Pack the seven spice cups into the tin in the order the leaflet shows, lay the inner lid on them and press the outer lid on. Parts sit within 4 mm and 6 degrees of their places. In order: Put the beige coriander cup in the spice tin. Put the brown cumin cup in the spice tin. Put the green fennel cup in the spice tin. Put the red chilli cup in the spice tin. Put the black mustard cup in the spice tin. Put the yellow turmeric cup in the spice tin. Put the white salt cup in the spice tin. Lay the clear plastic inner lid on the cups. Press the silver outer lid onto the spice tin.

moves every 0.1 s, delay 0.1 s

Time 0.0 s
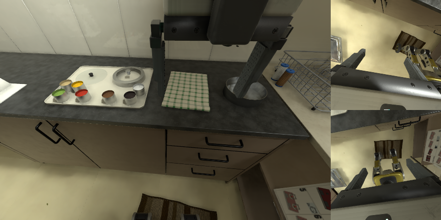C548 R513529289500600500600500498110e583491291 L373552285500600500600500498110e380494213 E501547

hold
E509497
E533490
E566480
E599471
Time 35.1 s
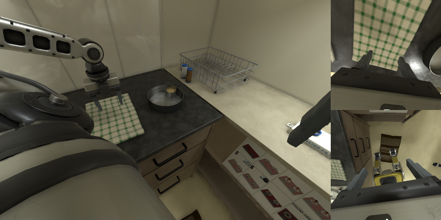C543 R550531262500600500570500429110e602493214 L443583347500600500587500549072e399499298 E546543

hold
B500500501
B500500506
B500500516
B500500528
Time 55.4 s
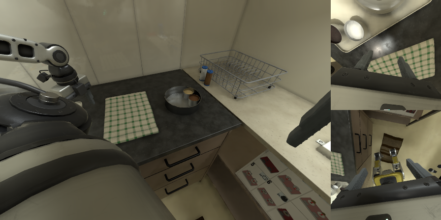C543 R550531262500600500570500429110e602493214 L411585342501600501531499595071e395498279 E546543

L452500480499499501500
L452499480499499501500
L454499481
L458500482500499500500e509482494
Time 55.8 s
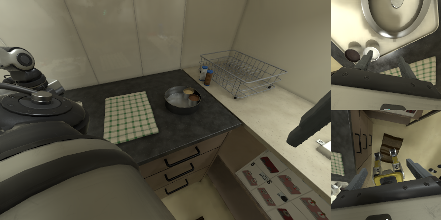C543 R550531262500600500570500429110e602493214 L393585335501600500529500596071e394499271 E546543

L462500483e518465512
L462498483e517469515
L458498481e509485508
L455499479500499500500e501498501
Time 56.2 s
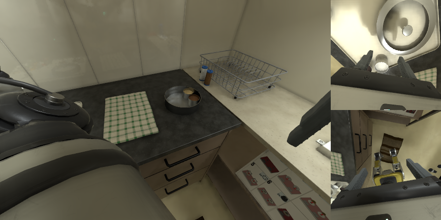C543 R550531262500600500570500429110e601493214 L374584326501600500529499596071e399488272 E546543

L454500478e494509494
L455500478e491516490
L455501477500499501500e490519491
L456500478e490519493
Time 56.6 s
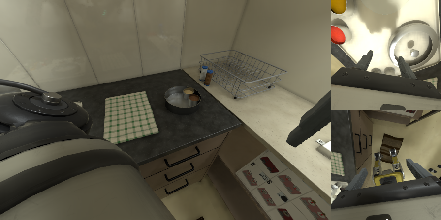C543 R550531262500600500570500429110e602493214 L357584317501600500528499596071e397492270 E546543

L460500480e491519496
L466500483
L473500487
L481499491
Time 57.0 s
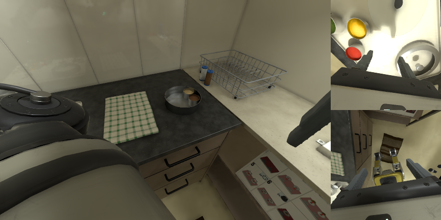C543 R550531262500600500570500429110e602493214 L341584309501600501527499596071e393500268 E546543

L491500496500499500500
hold
hold
B500500501
B500500509
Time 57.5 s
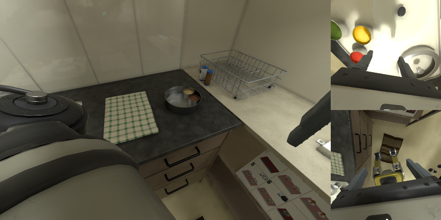C543 R550531262500600500570500429110e602493214 L337584307501600501526499596071e392504268 E546543

B500500526
L499500498 B500500543
B500500555
R499500500 B500500559
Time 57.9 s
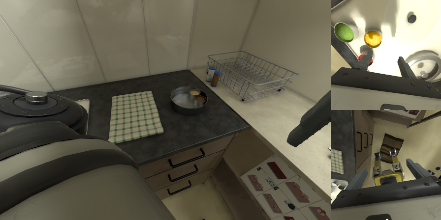C543 R550531262500600500570500429110e602493214 L337584307501600500526500596071e392504268 E546543

L500500500 B500500554
B500500542
B500500524
R501500500 L501500501
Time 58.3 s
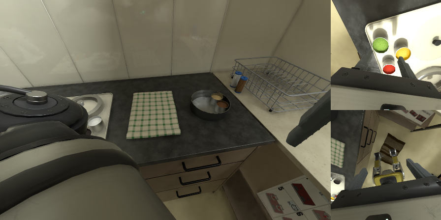C543 R550531262500600500570500429110e602493215 L337584307501600501526499596071e392504268 E546543

L501500502
hold
hold
hold
